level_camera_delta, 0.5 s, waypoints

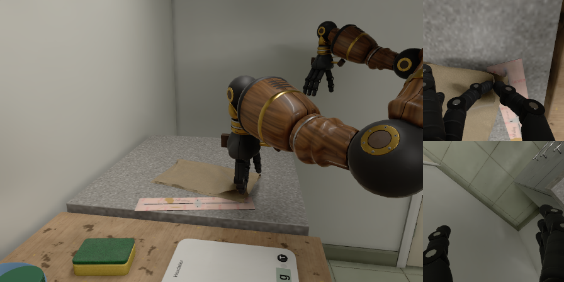R 459 186 1265, 0 100 0, -82 0 -57, 126, tips 0 -75 145, 23 74 147, 0 74 147, -23 74 147. L 77 335 674, 2 100 7, -32 7 -94, 0, tips 0 9 146, 23 -91 139, 0 -8 148, -23 -82 143. Camera 373, 0 31 95, 100 0 0

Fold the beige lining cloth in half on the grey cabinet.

R500499501 L498510498491500502508t500509499i500492494m500492498r500481489
